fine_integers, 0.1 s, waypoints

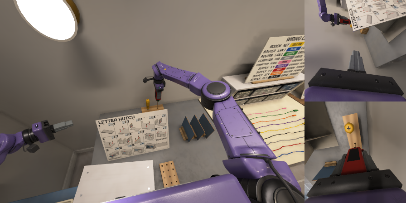R 655 -149 232, 0 0 -100, 100 3 0, 46. L 473 369 281, 48 -82 -31, -16 27 -95, 0. Base. Head -10 48. Camera 128 -14 761, 66 -12 -74, -17 -98 0
65530,-14934,23232,21885,22488,-40,4610,47340,36894,28077,-6062,22389,-16206,0,0,0,0,-1758,8388

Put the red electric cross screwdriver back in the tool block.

65364,-15011,22404,21881,22485,-40,3602,47303,36945,28161,-6050,22354,-16296,41,44,1,5,-1674,8399
